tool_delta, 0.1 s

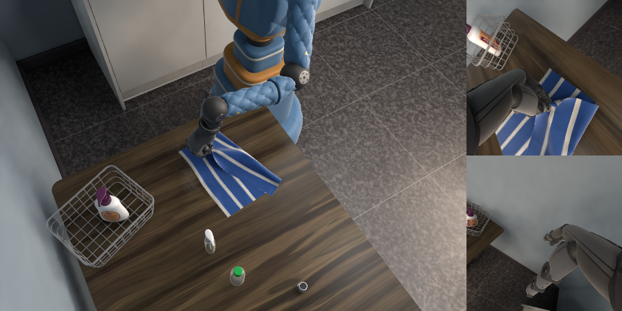R -351 578 951, 0 100 0, -87 0 -50, 96, tips 17 -13 122, 29 106 123, 6 107 125, -18 107 121. L -62 1104 666, 34 93 15, 85 -37 36, 0, tips 16 -39 124, 24 -52 125, 6 -50 125, -14 -43 56. Camera 1905, 2 87 50, 100 -2 0

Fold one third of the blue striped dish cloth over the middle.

R500500500 L502492500501500502500t503477491i499514494m500511494r500501500
